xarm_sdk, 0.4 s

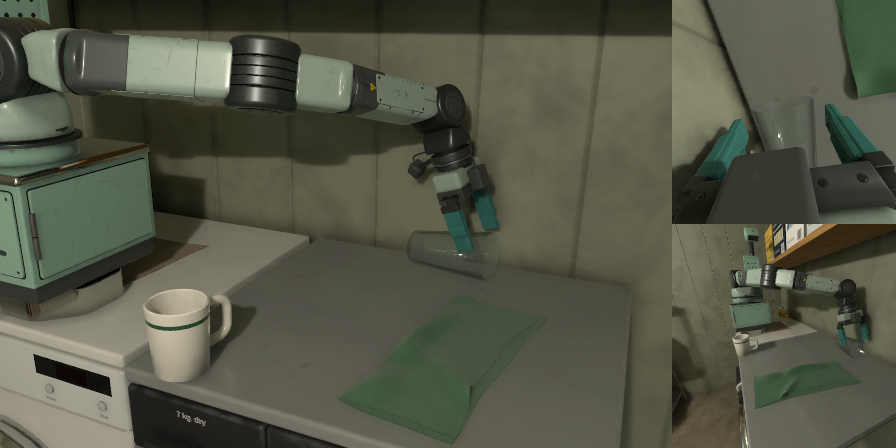R 595 366 83, 36 5 -93, -17 -98 -12, 94. Camera 820 -673 440, -41 86 -31, 90 43 0
arm.set_servo_cartesian([595.2, 366.3, 82.9, -172.6, -19.8, -12.3])
arm.set_gripper_position(850)

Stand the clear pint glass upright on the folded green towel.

arm.set_servo_cartesian([599.4, 367.8, 72.7, -172.6, -19.8, -12.3])
